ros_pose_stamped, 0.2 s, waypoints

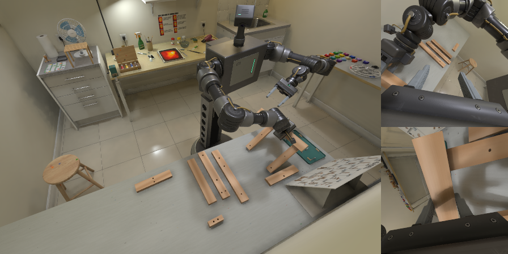R 543 16 188, 6 67 -74, -8 -74 -67, 47. L 394 -6 357, 4 -87 -48, -92 -23 33, 70. Base. Camera 799 -827 975, -58 36 -73, 55 84 -2
right_pose: {position: {x: 0.5426, y: 0.0155, z: 0.1881}, orientation: {x: -0.933, y: 0.046, z: -0.013, w: 0.358}}
right_gripper: {position: 0.0472}
left_pose: {position: {x: 0.3944, y: -0.0057, z: 0.3569}, orientation: {x: 0.726, y: -0.463, z: 0.293, w: 0.415}}
left_gripper: {position: 0.0702}
base: {forward: 0.0000, left: 0.0000, turn_left: 0.000}

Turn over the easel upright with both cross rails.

right_pose: {position: {x: 0.5406, y: 0.0185, z: 0.1641}, orientation: {x: -0.959, y: 0.056, z: -0.012, w: 0.276}}
right_gripper: {position: 0.0372}
left_pose: {position: {x: 0.3755, y: -0.0189, z: 0.3405}, orientation: {x: 0.695, y: -0.542, z: 0.340, w: 0.328}}
